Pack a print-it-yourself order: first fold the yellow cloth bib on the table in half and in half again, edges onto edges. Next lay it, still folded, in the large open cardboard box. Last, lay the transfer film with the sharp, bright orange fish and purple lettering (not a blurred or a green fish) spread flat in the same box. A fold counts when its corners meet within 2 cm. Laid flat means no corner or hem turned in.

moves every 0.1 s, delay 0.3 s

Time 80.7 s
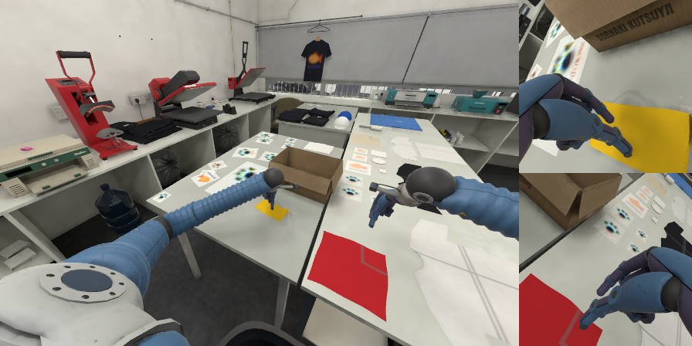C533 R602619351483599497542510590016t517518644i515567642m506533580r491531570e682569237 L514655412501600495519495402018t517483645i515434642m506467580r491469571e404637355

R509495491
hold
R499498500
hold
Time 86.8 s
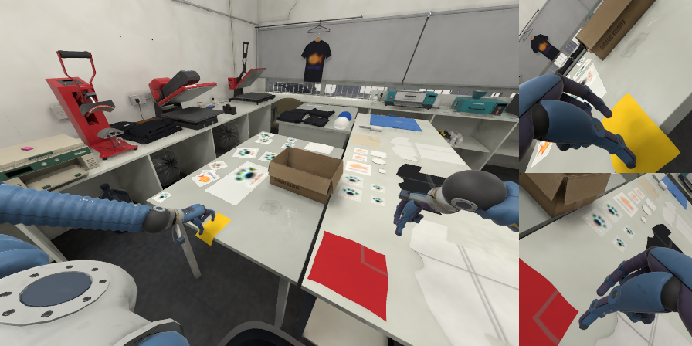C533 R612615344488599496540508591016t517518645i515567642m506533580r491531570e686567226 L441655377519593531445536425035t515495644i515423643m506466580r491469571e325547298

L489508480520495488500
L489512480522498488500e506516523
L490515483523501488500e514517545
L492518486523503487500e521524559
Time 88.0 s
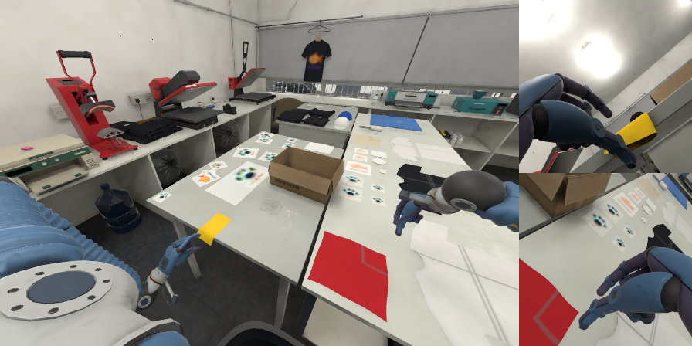C533 R612615343488599496540508591016t517518644i515567642m506533580r491531570e686567225 L433667365554524581487597480035t515495644i515423643m506466580r491469571e340575329

hold
R500499498
hold
L501498500
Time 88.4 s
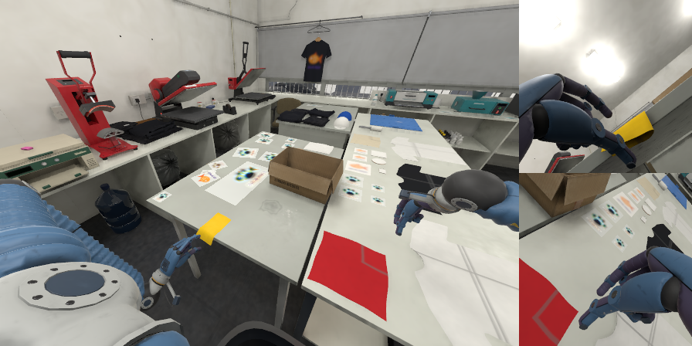C533 R612615344488599496540508591016t517518644i515567642m506533580r491531570e685567226 L433668365555521581488598483035t515495644i515423643m506466580r491469571e340576330

hold
hold
hold
L504499506500499500500
L509499513500498500500
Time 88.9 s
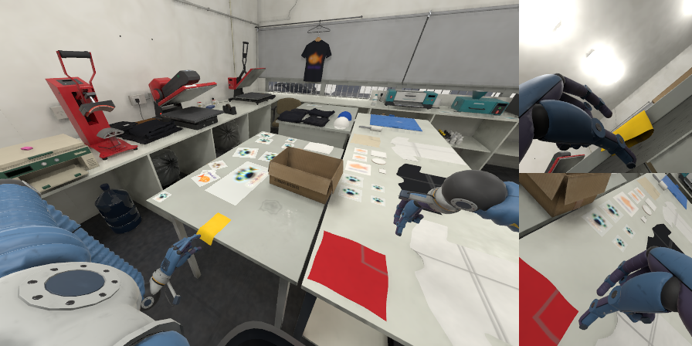C533 R612615344488599496540508591016t517518644i515567642m506533580r491531570e685567226 L433668365554521581488598483035t515495644i515423643m506466580r491469571e340576330

L511498517500498500500
L510498516500498500500
L507498509
hold
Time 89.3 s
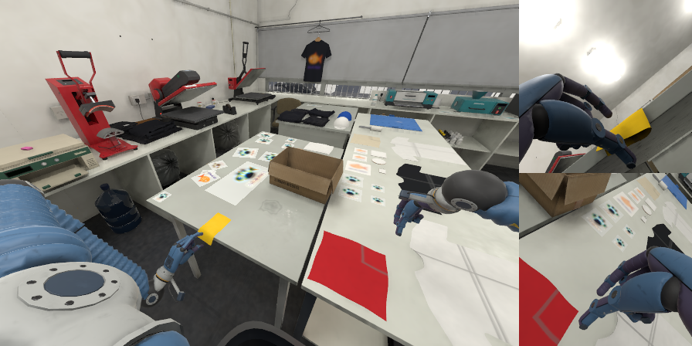C533 R612615344488599496540508591016t517518645i515567642m506533580r491531570e685567226 L436669370553521582489598482035t515495644i515423643m506466580r491469571e341577331

hold
R500498499
hold
hold
hold
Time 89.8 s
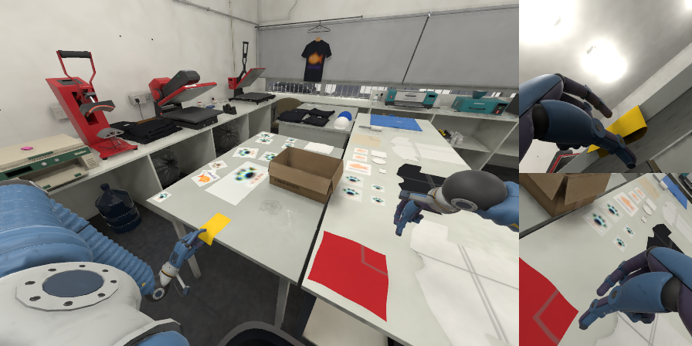C533 R612615344488599496540508591016t517518645i515567642m506533580r491531570e685567226 L438669373552521583489598482035t515495644i515423643m506466580r491469571e342578332

hold
L501498498
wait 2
R501499498 L500498499
L500497499t500497500i500504499
L500495499t500495500i500506499
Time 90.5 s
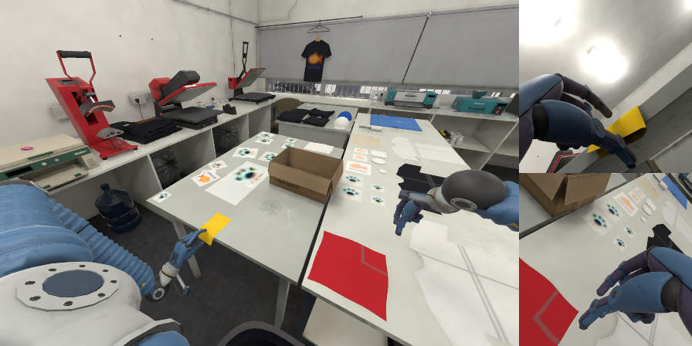C533 R612615344488599496540508591016t517518644i515567642m506533580r491531570e685567226 L438669373552521583489598482035t515495644i515423643m506466580r491469571e342578332

L500494498
L500493498t499495500i500504500
L500493498t499495500i500504500
L500493498t499495500i500504500
L499493498t499495500i500504500
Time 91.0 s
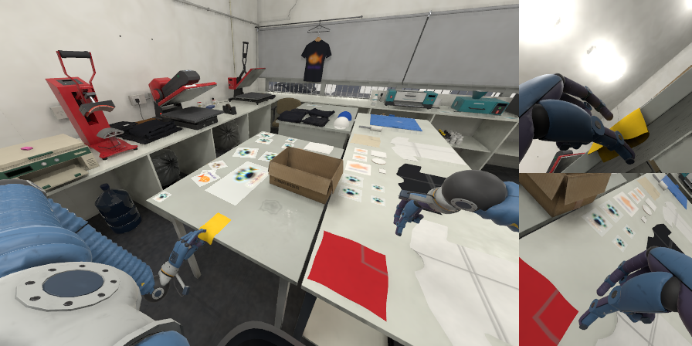C533 R612615344488599496540508591016t517518644i515567642m506533580r491531570e685567226 L438667373552521583489598482027t516489644i515430642m506465580r491469571e341577331

L499493498t498495500i499504500
L500495498t498495500i499504500
Lt499495500i500504500
Lt499495500i501504500
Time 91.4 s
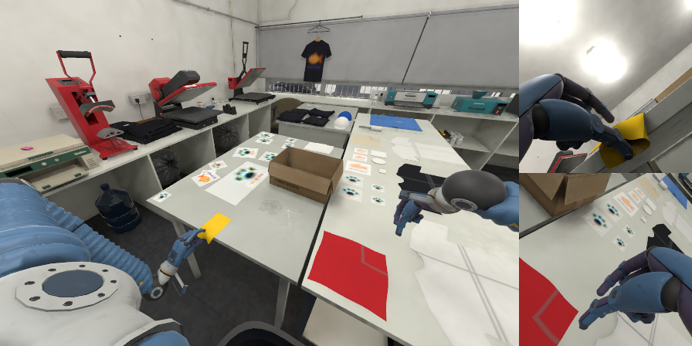C533 R612615344488599496540508591016t517518644i515567642m506533580r491531570e685567226 L437665372552521583489598482020t516484644i515435642m506464580r491469571e340575330

L500498499t498495500i500504500
Lt499495500i500504500
Lt499495500i500504500
Lt499495500i500505500
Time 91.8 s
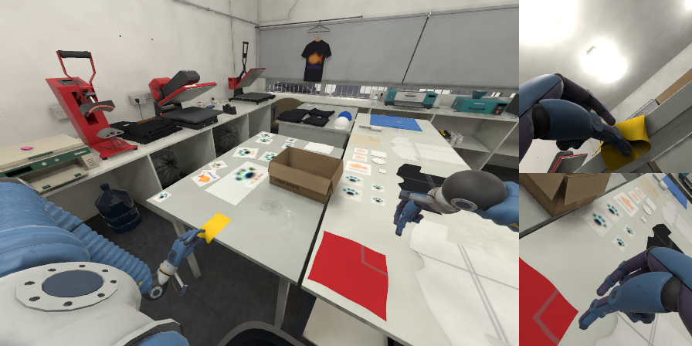C533 R612615344488599496540508591016t517518644i515567642m506533580r491531570e685567226 L437664372552521583489598482014t516481645i515439642m506464580r491469571e340575330

Li500505500
Lt499496500i500505500
Lt499496500i500505500
Li500505500
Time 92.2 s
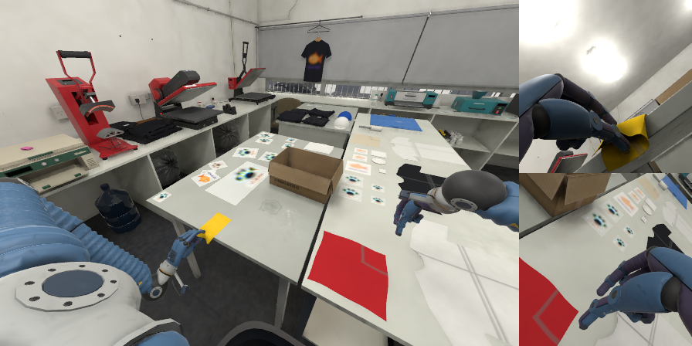C533 R612615344488599496540508591016t517518644i515567642m506533580r491531570e685567226 L437664372552521583489598482008t516477645i515444642m506464580r491469571e340575330

Lt498496500i499505500
Li499505500
Li500506500
Lt499497499i501506500
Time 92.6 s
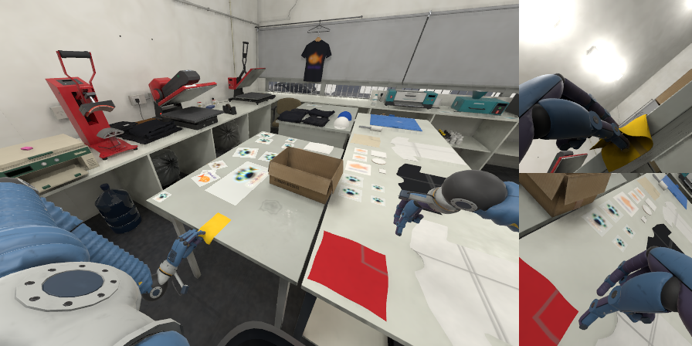C533 R612615344488599496540508591016t517518644i515567642m506533580r491531570e685567226 L437664372552521583489598482003t516475645i515450642m506464580r491469571e340575330

Li501505500
Lt499496499
Lt499495499
hold
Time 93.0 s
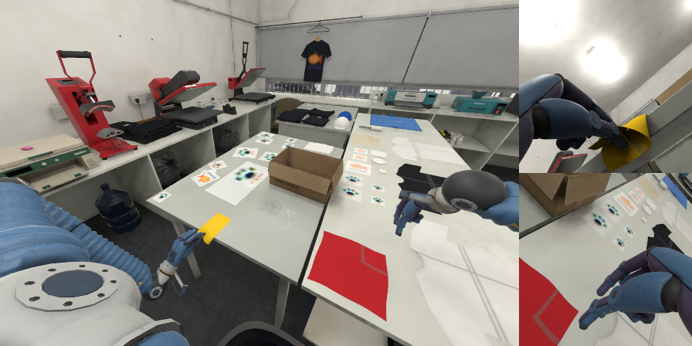C533 R612615344488599496540508591016t517518644i515567642m506533580r491531570e685567226 L437664372552521583489598482000t516474644i515457643m506464580r491469571e340575330

Lt499495500
Lt499494500i501509496r500500499
L500498498t499495500i501507496m500501500
L498498495t499506500i500491499
L497499493t499519500i498469501r500500501
L497501493t499524499i498465501
L499503496i500475499m500501500
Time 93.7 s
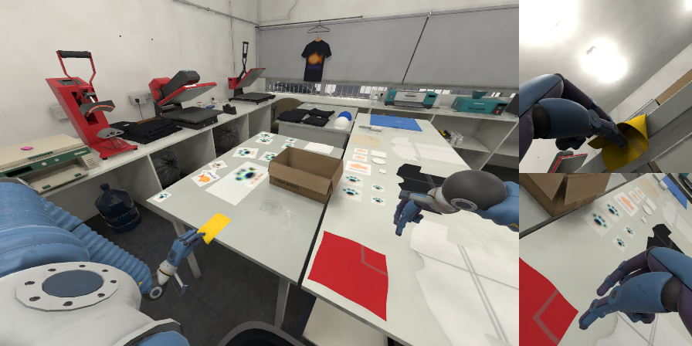C533 R612615344488599496540508591016t517518645i515567642m506533580r491531570e685567226 L437664372552521583489598482000t516473644i515456642m506464580r491469570e340575329

L501505500
L502507502
L502507502
L502505501
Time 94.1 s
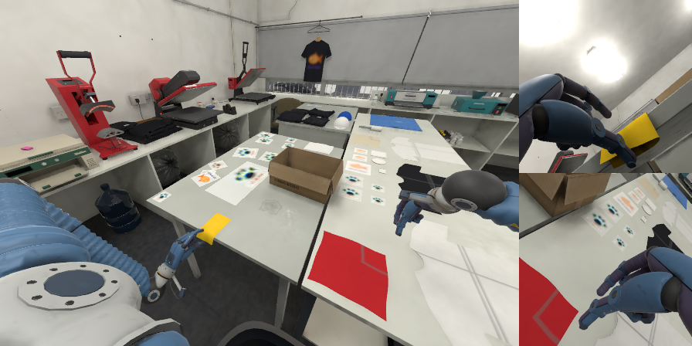C533 R612615344488599496540508591016t517518644i515567642m506533580r491531570e685567226 L436666370552521583489598482038t516496644i515421642m506466580r491469571e340576330

hold
hold
hold
L501502500507500496500
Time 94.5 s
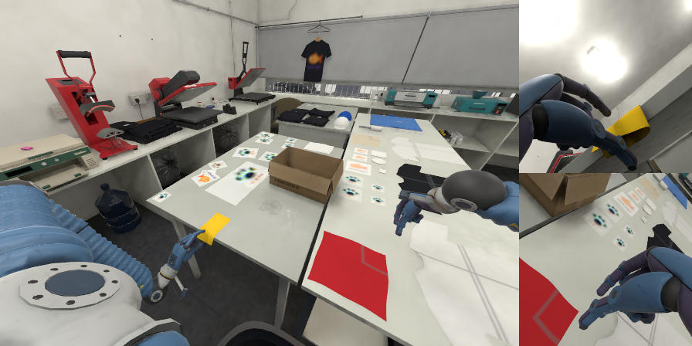C533 R612615344488599496540508591016t517518644i515567642m506533580r491531570e685567226 L437669371552521583489598482039t516497643i515420642m506466580r491469571e342578332

L502504503514500491500
L504505506517500489500
L505503508516499490500e518535511
L506499509511499494500e509523503
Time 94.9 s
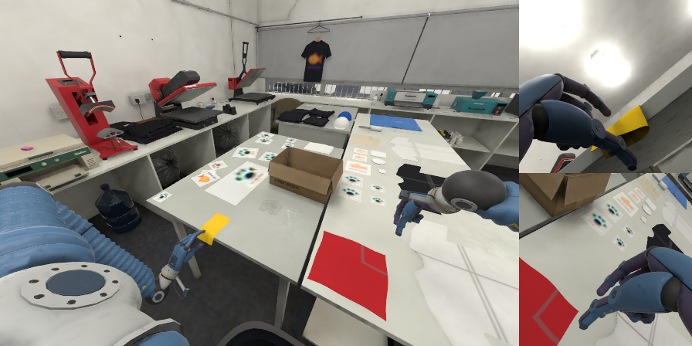C533 R612615344488599496540508591016t517518644i515567642m506533580r491531570e685567226 L437670372553510584495600492039t516497643i515420642m506466580r491469571e345584336

L506495508e502509499
L505492506
L502492502
hold
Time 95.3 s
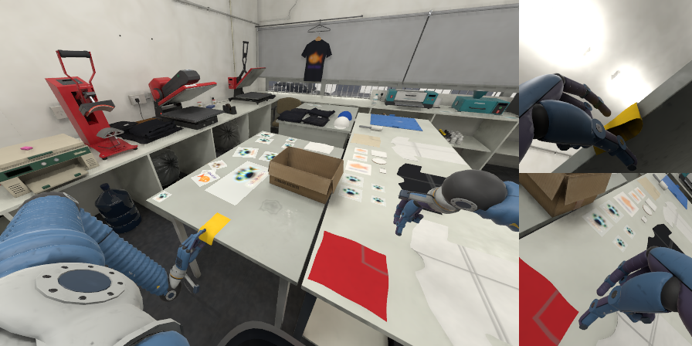C533 R612615343488599496540508591016t517518644i515567642m506533580r491531570e685567225 L439669376553491584504600508039t516497643i515420642m506466580r491469571e350593337

L500497500
hold
hold
hold
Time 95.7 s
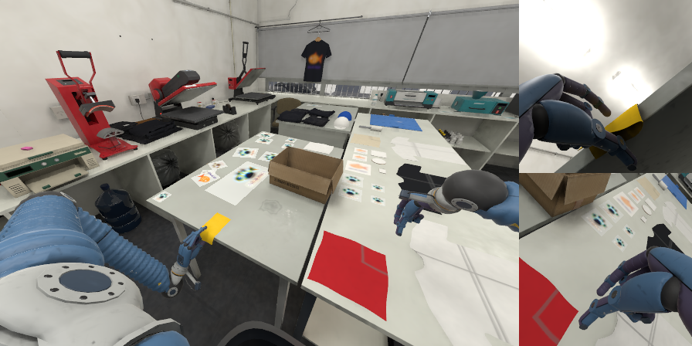C533 R612615344488599496540508591016t517518644i515567642m506533580r491531570e685567226 L440668377553491585504600507039t516497643i515420642m506466580r491469571e349592337

L499497496
L498496493
L497495492
L496494491
L495494490
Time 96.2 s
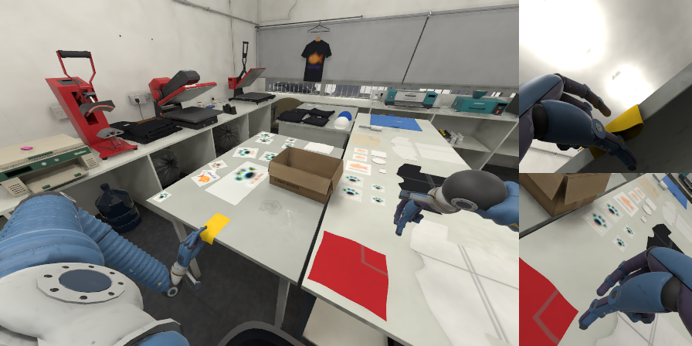C533 R612615343488599496540508591016t517518644i515567642m506533580r491531570e685567226 L439667376553491585504600507039t516497643i515420642m506466580r491469571e349592337

L495493490
L496491491
L496490492
L498493494
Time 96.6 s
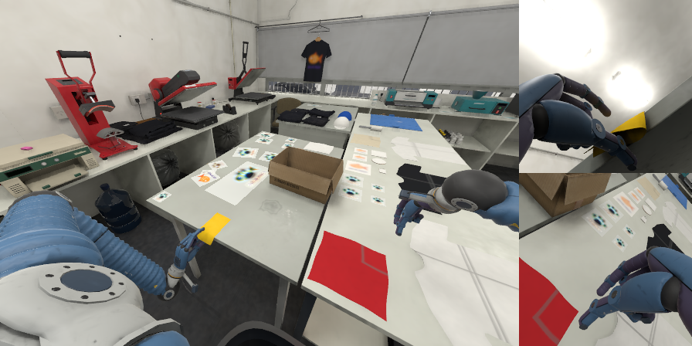C533 R612615343488599496540508591016t517518644i515567642m506533580r491531570e685567226 L437666373553492585504600507039t516497643i515420642m506466580r491469571e347590335

hold
hold
hold
Lt499498500i500502500
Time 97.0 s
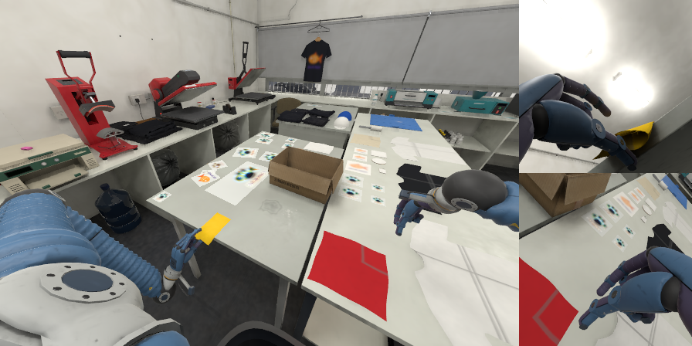C533 R612615344488599496540508591016t517518644i515567642m506533580r491531570e685567226 L436663370553492585504600507039t516497643i515420642m506466580r491469571e346588334

Lt499495500i500505500
Li500505500
Lt499495501i500505500
Lt499495500i500505500
Li500505500
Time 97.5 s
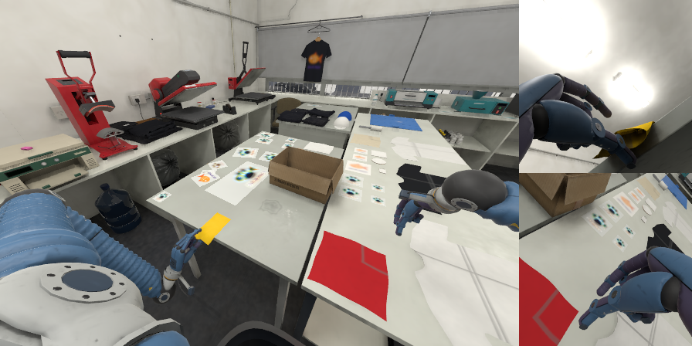C533 R612615344488599496540508591016t517518644i515567642m506533580r491531570e685567226 L436663370553491585504600507033t516493644i515425642m506466580r491469571e346588334

Lt499496500i500505500
Lt499495500i500505500
Lt499495500i500505500
Lt499495500i500505500
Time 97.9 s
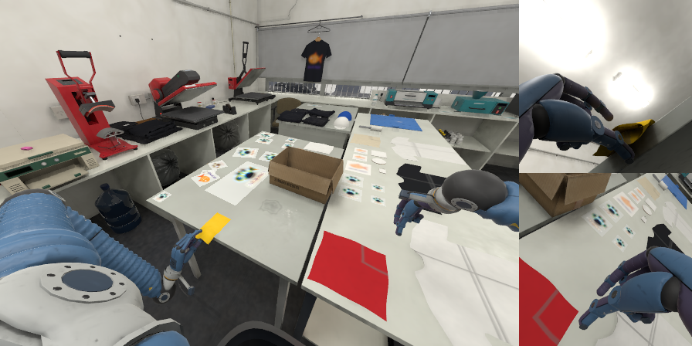C533 R612615344488599496540508591016t517518644i515567642m506533580r491531570e685567226 L436663370553491585504600507026t516489644i515431642m506465580r491469571e346588334

Lt499495500i500505500
Lt499495500i500505500
Lt499495500i500505500
Lt499495500i500505500
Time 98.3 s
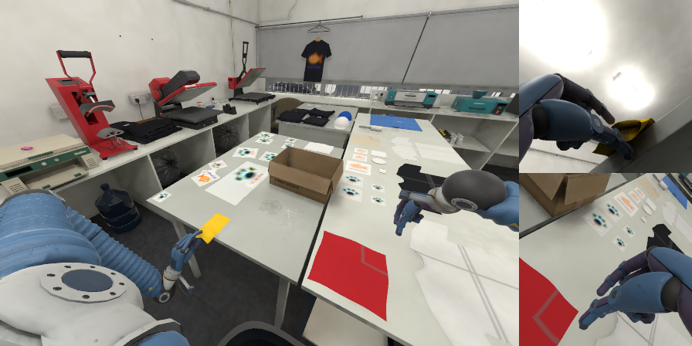C533 R612615344488599496540508591016t517518645i515567642m506533580r491531570e685567226 L436663370553491585504600507018t516484644i515437642m506465580r491469571e346588334

Lt499495500i500506500
Lt499495500i500506500
Lt499495500i500506500
Lt499495500i500506500
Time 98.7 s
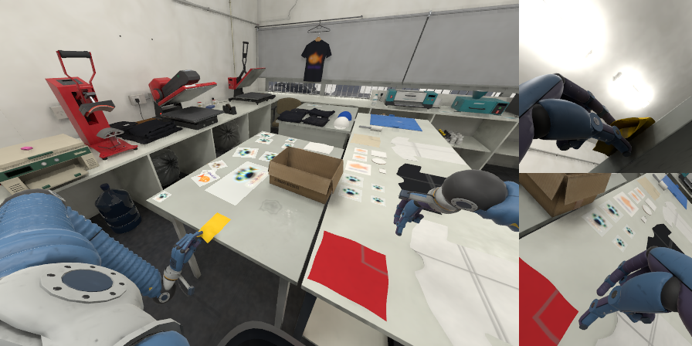C533 R612615344488599496540508591016t517518645i515567642m506533580r491531570e685567226 L436663370553491585504600507011t516480645i515443643m506465580r491469571e346588334

Lt499495500i500506500
L501498500498500501500i500506499
L501498500496500502500t499496499i500506499
L500497500496500502500t499496500i500506500
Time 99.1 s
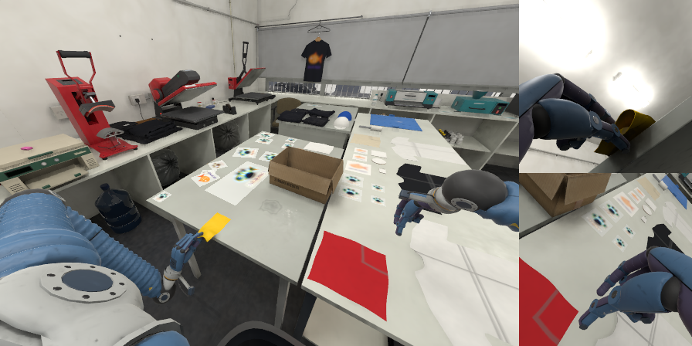C533 R612615344488599496540508591016t517518645i515567642m506533580r491531570e685567226 L436663370553491585504600507004t516476645i515450643m506465580r491469571e346588334

L501497500496500503500t499495499
L502498500496500503500t499495500i500504500
L501498500495500503500
L500498500495500503500t499495499
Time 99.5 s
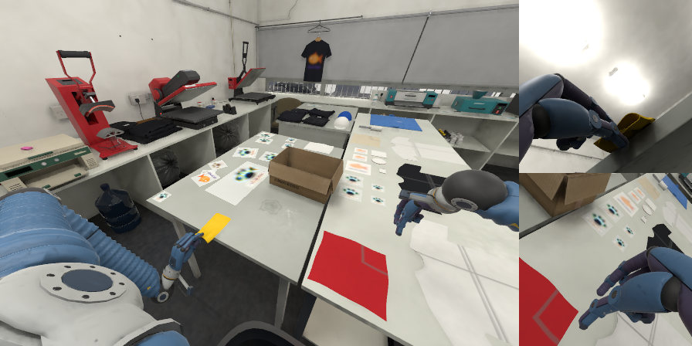C533 R612615343488599496540508591016t517518644i515567642m506533580r491531570e685567226 L436663371553498585501600502000t516474644i515456643m506465580r491469571e344585333

L501498500496500503500
L502498500496500503500
L501498500496500502500t499493500i502512495m500501500r500500499
Lt500480499i505523488m501501496r500500496
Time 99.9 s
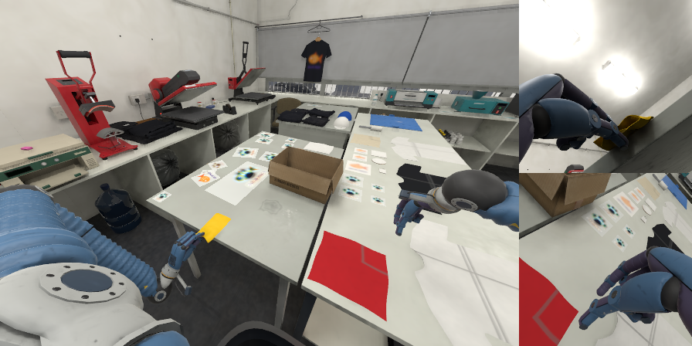C533 R612615344488599496540508591016t517518644i515567642m506533580r491531570e685567226 L437664371553506585497600495000t516472644i515455644m506465580r491469571e342582332

Lt501468496i507532480m501500496
Lt501466495i507532479m500500496r500500496
L500498499500500501500m500500496r500499496
hold
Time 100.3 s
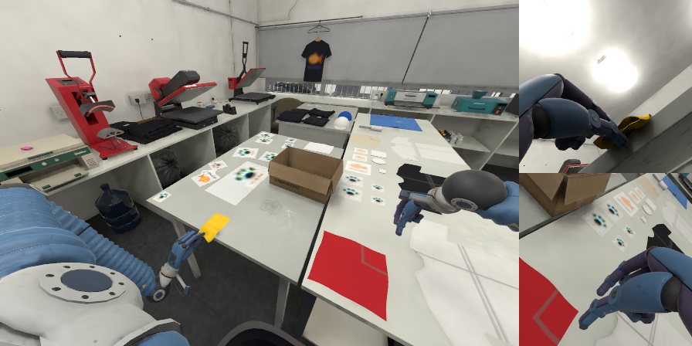C533 R612615344488599496540508591016t517518645i515567642m506533580r491531570e685567226 L437664372552510585495599491000t516471645i515456644m507465578r491469567e342580331

L501498499m500500496r500499496
Lr500499497
Lr500499497
L500497499499500500500m501500496r500499497
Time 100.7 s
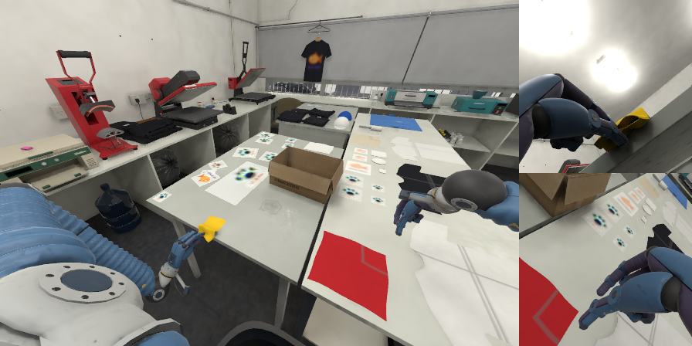C533 R612615344488599496540508591016t517518644i515567642m506533580r491531570e685567226 L437664372552511585494599491000t516471645i515456644m506464577r491468563e341580331

L498492496495500503500r500499497
L497486494490500507500r500498498
L497480493487499509500m500500496
L498477493485499509500
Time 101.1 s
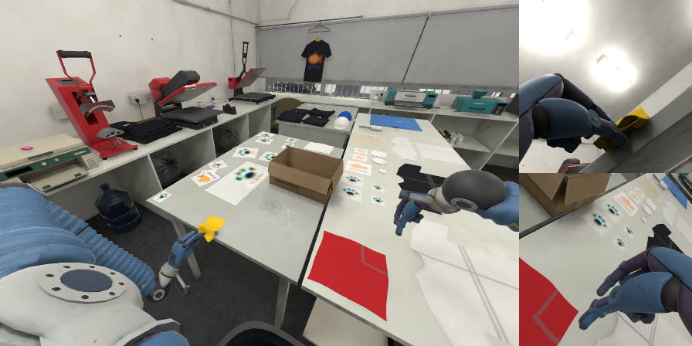C533 R612615343488599496540509591016t517518644i515567642m506533580r491531570e685567226 L437663371552514584493599488000t516471645i515456644m506464576r491466559e340577329

L499476496484498510500
L500476500484498510500
L503476503484498509500m501500496
L505477507484498509500e490464471
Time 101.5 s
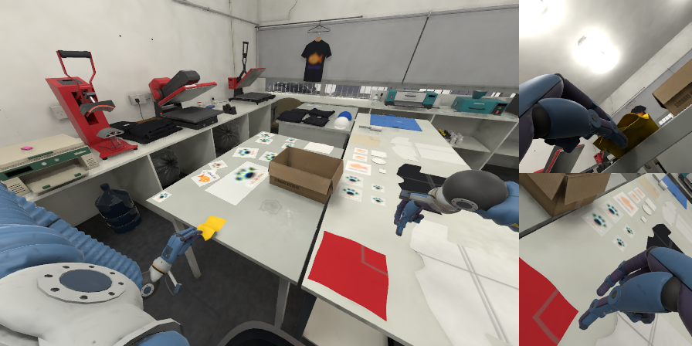C533 R612615343488599496540508591016t517518644i515567642m506533580r491531570e686567226 L436656369546539580480592467000t516471645i515456644m506464575r491465558e333560320

L507479510484498509500
L507482511485498508500
L505489506491499505500m500500496
L502494501497500502500
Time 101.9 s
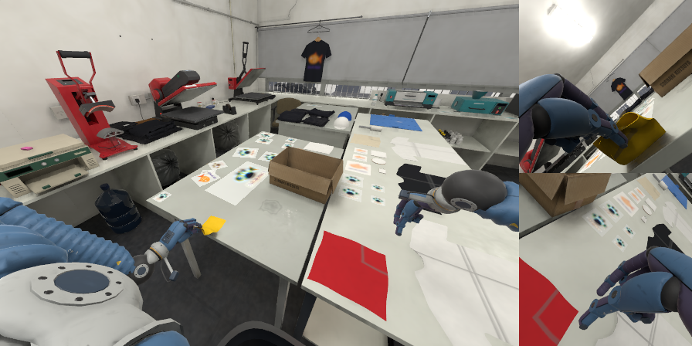C533 R612615344488599496540508591016t517518645i515567642m506533580r491531570e685567226 L437649372537562569470578445000t516471645i515456644m507464575r491465558e329544308

hold
hold
hold
L503495506492498504500m500500496
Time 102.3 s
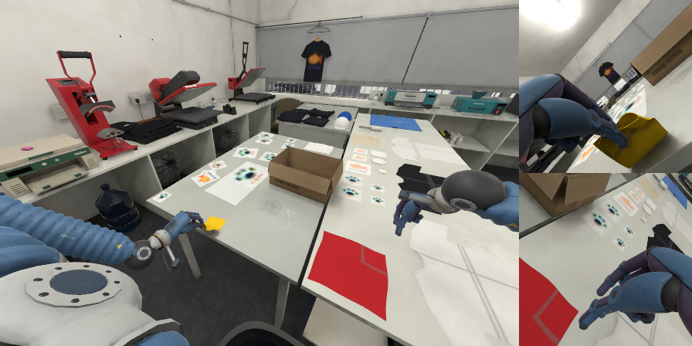C533 R612615344488599496540508591016t517518644i515567642m506533580r491531570e685567226 L438647374534570564467572439000t516471645i515456644m506464574r491465558e328540305

L505493513485496508500
L507492516482496509500
L506494517481496509500m501500496
L507497518481496509500
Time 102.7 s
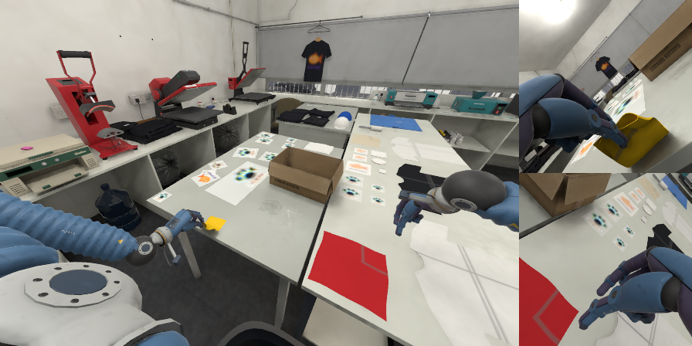C533 R612615344488599496540508591016t517518645i515567642m506533580r491531570e686567226 L439646376528578556466563430000t516471645i515456644m506463573r491465558e329538303

L507500518481497509500
L507503518481497508500m500500496
L506504518481497508500
L506506517481497508500
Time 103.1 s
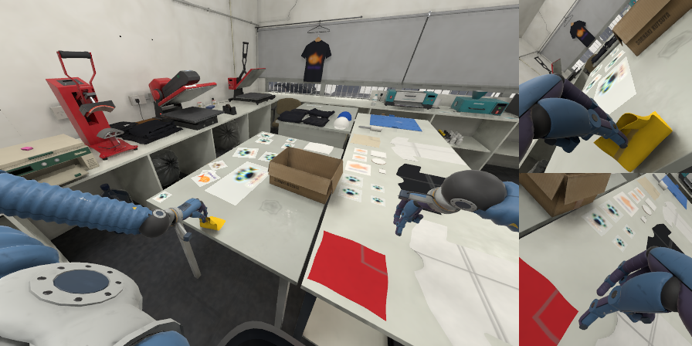C533 R612615344488599496540508591016t517518644i515567642m506533580r491531570e685567226 L440647383514593533463536415000t516471645i515456644m507463572r491465558e330536308

L506508516480497508500
L506509514481498508500m500500496
L505509513482498507500
R500498499 L504509510482498507500
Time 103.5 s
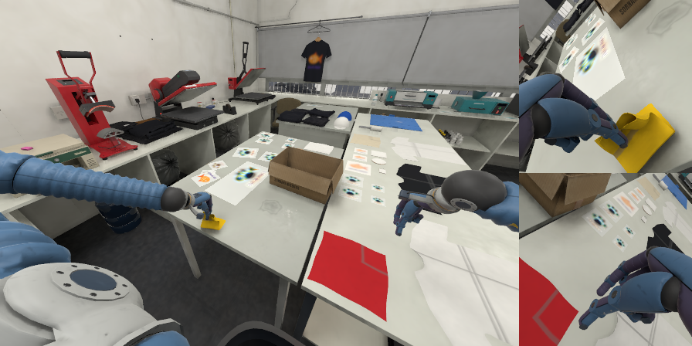C533 R612615344488599496540508591016t517518645i515567642m506533580r491531570e685567226 L442651390502600506464506407000t516471645i515456644m506463571r491465558e334540318

L504508508482499507500
L504506507483500506500
L504505506485500506500m500500497
L502502503490500504500
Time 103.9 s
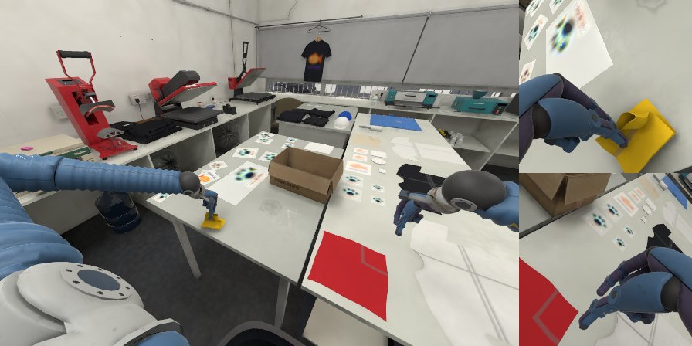C533 R612615344488599496540508591016t517518644i515567642m506533580r491531570e685567226 L443655394492597479467478408000t516471645i515456644m506463570r491465558e338555327

L501499500
hold
hold
hold
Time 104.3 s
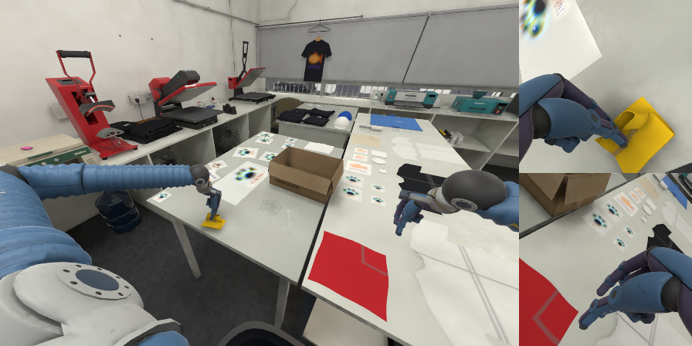C533 R612615343488599496540509591016t517518645i515567642m506533580r491531570e685567225 L444657394487593464468462413000t517471645i515456644m506463569r491465558e340566331

Lm501500497
hold
L501501500495501502500
L503504502489503505500
L504506503486504506500
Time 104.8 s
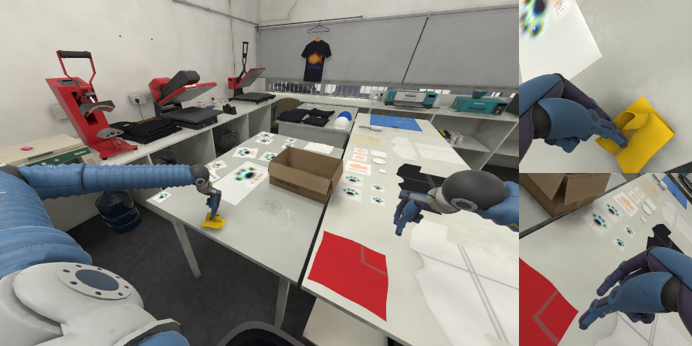C533 R612615344488599496540508591016t517518645i515567642m506533580r491531570e685567226 L444657395487593465469462413000t517471645i515456644m507463569r491465558e340566331

L504506502485504506500
L504505502485503506500
L503504501487503506500
L502502500492502505500
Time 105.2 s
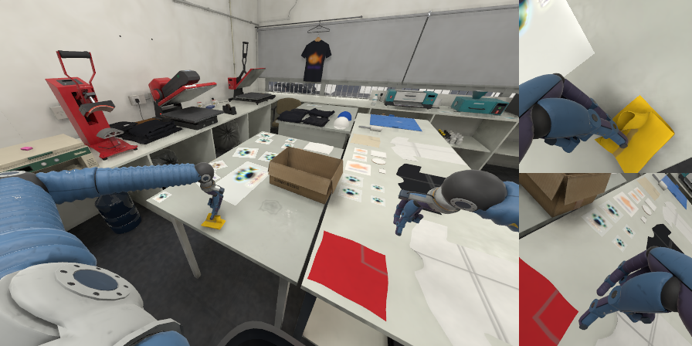C533 R612615344488599496540508591016t517518645i515567642m506533580r491531570e685567226 L444659395480585451468447421000t517471645i515456644m507463569r491465558e346579337

hold
hold
L500497499500500500500
hold
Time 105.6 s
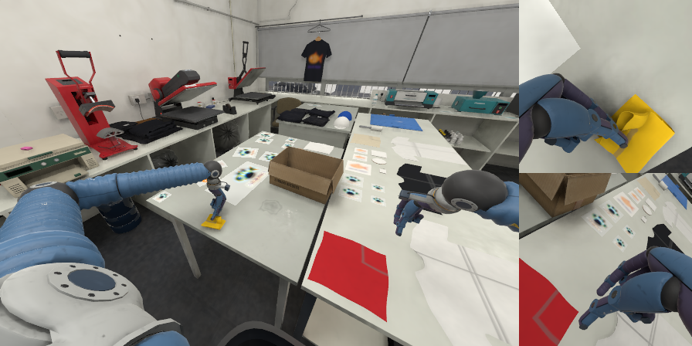C533 R612615343488599496540508591016t517518644i515567642m506533580r491531570e685567225 L445661395473575439470433432000t517471645i515456644m507463569r491465558e351588341

hold
hold
hold
hold
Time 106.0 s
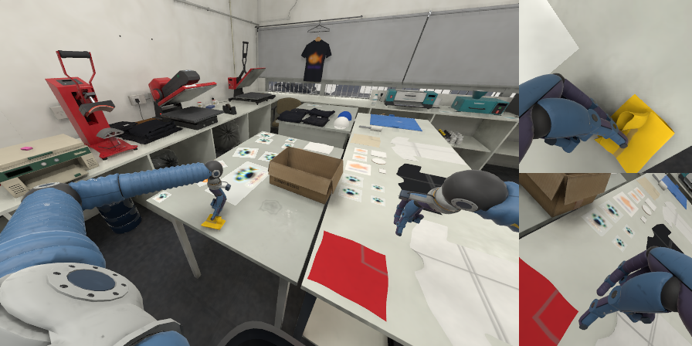C533 R612615343488599496540508591016t517518645i515567642m506533580r491531570e685567225 L445660395473574439470433432000t517471645i515456644m507463569r491465558e351588342

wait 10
L501497499t500469496i506529482m500501498
Lt499482499i503514491m500502503r500502505
L501496500502500499500t499497500i501496497m500501504r500504508
L501495502504500498500t498504499i500489498m500502509r500502507
L502495504507500497500t498506499i500489498r500501507
L503496505509500496500t497506499i499491500r500501505
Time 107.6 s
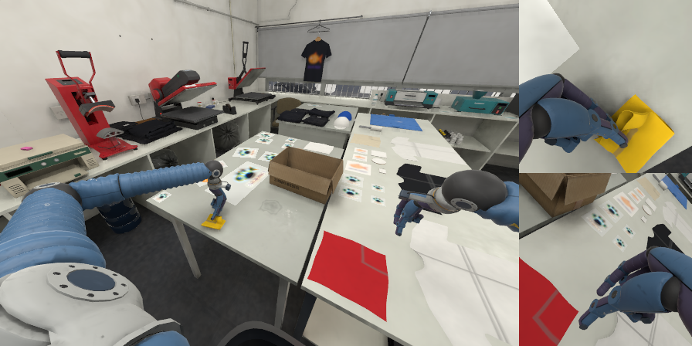C533 R612615343488599496540508591016t517518644i515567642m506533580r491531570e685567225 L445660395473575439470433432000t517469645i515454644m507464571r491466561e351588342

L504496506513500494500t498502500i500497501m500501505r500501504
L504494507516500493500i500501501
L504491507517500492500m500500503
L503488505517500492500m500500503
